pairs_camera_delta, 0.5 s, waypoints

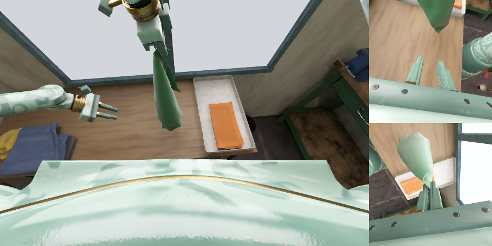R -61 -210 397, 15 18 97, -11 -98 19, 2. L -323 -43 631, 71 23 67, 11 89 -43, 30. Base. Head 0 64. Camera 1554, 0 -44 -90

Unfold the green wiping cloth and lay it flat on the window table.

R: position x=+0 y=+0 z=+0 grip=+1 | L: position x=+0 y=+0 z=+0 | base forward=+0 left=+0 turn_left=+0.0
